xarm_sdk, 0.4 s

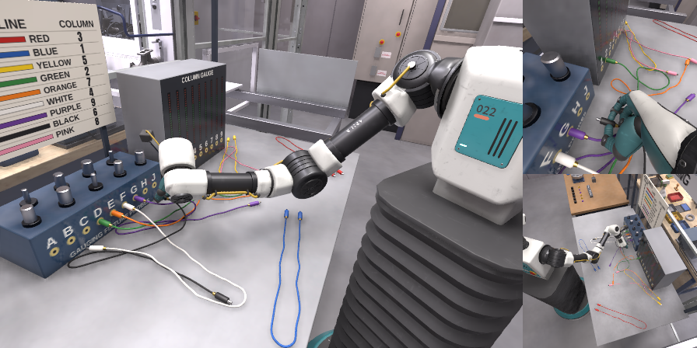R 504 -522 42, 44 -29 -85, -81 -53 -24, 2, tips 18 34 106, 19 57 108, 7 45 63, -10 43 56, -22 42 51. Base. Camera 681 166 515, -52 -71 -48, -83 55 8
arm.set_servo_cartesian([503.9, -521.7, 42.4, -164.3, -28.0, -64.6])
arm.set_gripper_position(14)
arm.move_thumb(17.8, 34.2, 106.1)
arm.move_index(19.2, 56.5, 107.6)
arm.move_middle(6.6, 45.1, 63.0)
arm.move_ring(-9.8, 43.0, 55.7)
arm.move_little(-21.7, 41.8, 50.9)
base.move(0.0, 0.0, 0.0)

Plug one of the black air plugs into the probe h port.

arm.set_servo_cartesian([510.6, -537.0, 34.3, -164.5, -27.8, -64.5])
arm.set_gripper_position(0)
arm.move_thumb(18.8, 41.4, 103.2)
arm.move_index(19.7, 48.9, 103.6)
arm.move_middle(6.6, 44.4, 62.9)
arm.move_ring(-9.9, 43.3, 55.6)
arm.move_little(-21.4, 41.8, 50.9)
base.move(-0.1, -0.1, 0.0)
